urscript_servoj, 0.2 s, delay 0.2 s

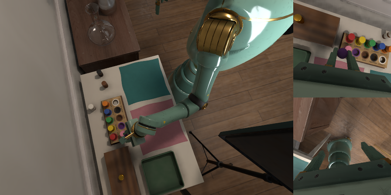R joints 89 33 -110 110 -126 84 -124, 391 -128 961, 0 0 -100, 0 -100 0, 110. L joints -14 15 67 112 60 -104 28, 177 654 943, 32 39 -86, 76 -65 -1, 28. Torso joints 423. Base. Camera 81 637 1738, 13 -25 -96, -88 -48 0
servoj([1.5513, 0.5761, -1.9177, 1.9278, -2.2027, 1.4615, -2.1629]) # right
rq_move(0) # right
servoj([-0.2527, 0.2593, 1.1702, 1.9572, 1.0460, -1.8158, 0.4888]) # left
rq_move(191) # left
set_torso([0.423])
set_base([0.000, 0.000, 0.0000])

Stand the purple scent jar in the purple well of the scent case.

servoj([1.5520, 0.5767, -1.9173, 1.9293, -2.2027, 1.4618, -2.1623]) # right
servoj([-0.1654, 0.2431, 1.0110, 1.9824, 0.9545, -1.8272, 0.5294]) # left
rq_move(209) # left
set_base([0.000, 0.000, -0.0002])
